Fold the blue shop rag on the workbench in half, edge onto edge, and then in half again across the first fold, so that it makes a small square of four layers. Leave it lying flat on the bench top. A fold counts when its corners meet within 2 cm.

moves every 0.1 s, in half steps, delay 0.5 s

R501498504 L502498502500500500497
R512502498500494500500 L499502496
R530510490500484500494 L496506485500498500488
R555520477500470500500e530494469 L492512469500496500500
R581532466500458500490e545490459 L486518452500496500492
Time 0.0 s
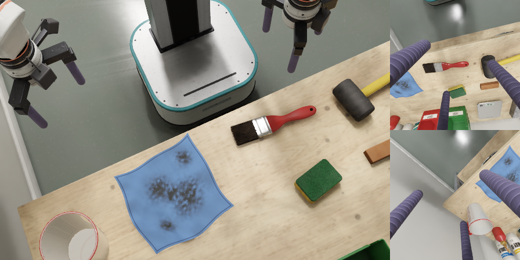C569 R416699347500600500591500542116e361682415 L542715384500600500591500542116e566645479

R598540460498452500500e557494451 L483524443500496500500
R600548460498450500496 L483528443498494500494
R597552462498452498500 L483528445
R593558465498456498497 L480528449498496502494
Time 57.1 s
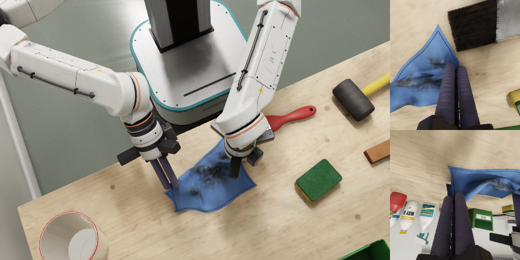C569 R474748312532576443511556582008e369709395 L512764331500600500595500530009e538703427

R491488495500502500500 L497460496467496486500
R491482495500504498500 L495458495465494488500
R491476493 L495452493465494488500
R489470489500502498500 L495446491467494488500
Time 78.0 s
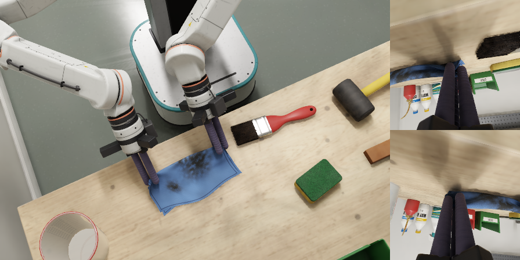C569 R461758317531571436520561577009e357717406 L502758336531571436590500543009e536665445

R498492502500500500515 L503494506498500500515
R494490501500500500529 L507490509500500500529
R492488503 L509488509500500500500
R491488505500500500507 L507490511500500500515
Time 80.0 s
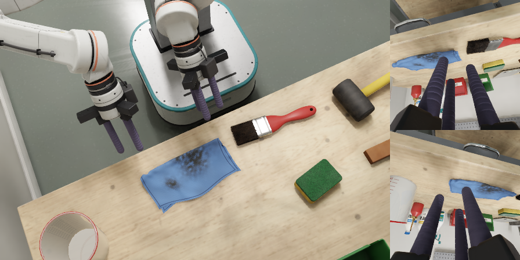C569 R451742334526581447516550585040e351716413 L496742355525581447590501543040e544656455

R502498500
hold
L502498502
hold
hold
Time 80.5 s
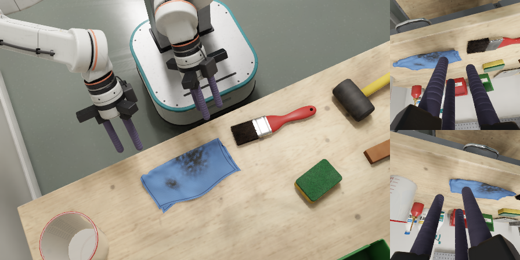C569 R451742334525581447516550585040e351716412 L495742355525581447590501543040e544655455

R500494498505502495497 L497498492494494501504
R497492492511506489500 L491498479488490502512
R492490483520512484500 L485500462479484503500
R491488479525514481493 L484500454473480505500e452518478
R494492487516508486500 L488500470482488502500e487526472
L497500492492496501500e519528474
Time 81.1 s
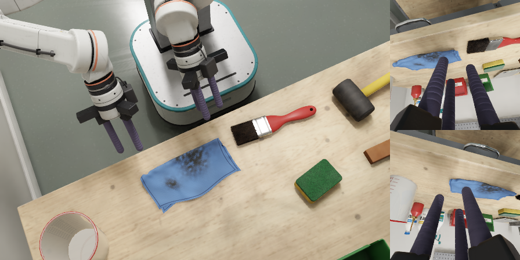C569 R451742333525581447516550585040e351716412 L496742355525581447590501543040e544655455

L504496502e531528476
Le531528476
R500496502 Le530532473
Le530534473
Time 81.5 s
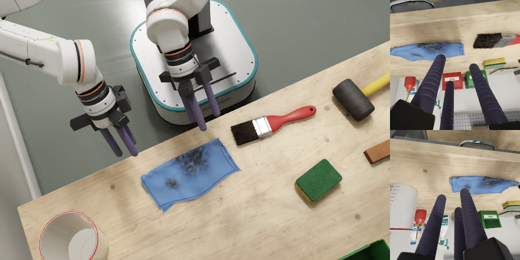C569 R449740330531584456528536589030e353714411 L492742347530574439585509553052e536657453

Le527536475
Le525536477
R502496502502502498493 L500498500498498500509e519538476
R497492492513508492500 L493498479488490502500e487528478
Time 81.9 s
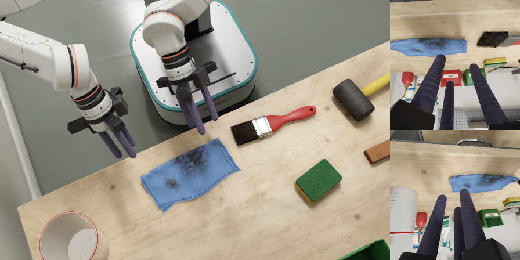C569 R449740329532585458529533590030e353715411 L492742345531572437583512554052e541662448

R492492481524514483486 L483504456475484505517e452520480
R493492479529518477500 L476508447471482504500e438522480
R496494481531518478493 L478510449471482506509e438528478
R502494486533518480500 L480510453471484506500e444532479
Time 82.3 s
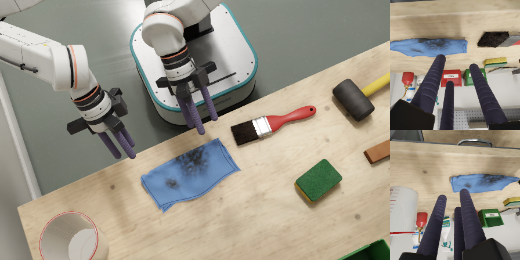C569 R449740329532585458529533590030e352715411 L492742345530572437584511554052e548669443

R505496491531516482500 L483512458475488507500e459544475
R503498494518510488500 L491508477485494504500e487548474
R502498500 L497500494494498501500e513544479
L502496502e521542480
